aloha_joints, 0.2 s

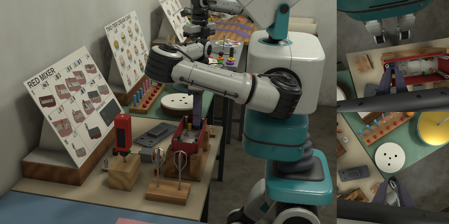R joints 134 71 -110 118 -68 103 -93, 351 -328 1047, 0 0 -100, -65 -76 0, 30. L joints 105 11 -94 115 103 -83 -78, 299 -18 941, 0 -1 -100, 1 100 -1, 13. Torso joints 332. Base. Camera 114 1247 1549, 20 -89 -41, -97 -23 1
[1.825, 0.185, -1.641, 2.008, 1.792, -1.440, -1.355, 0.10, 2.342, 1.243, -1.927, 2.068, -1.183, 1.791, -1.616, 0.23, 0.332, 0.000, 0.000, 0.000]

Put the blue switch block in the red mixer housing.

[1.816, 0.185, -1.649, 2.011, 1.779, -1.433, -1.351, 0.00, 2.342, 1.243, -1.927, 2.068, -1.183, 1.791, -1.616, 0.23, 0.332, 0.000, 0.000, 0.000]
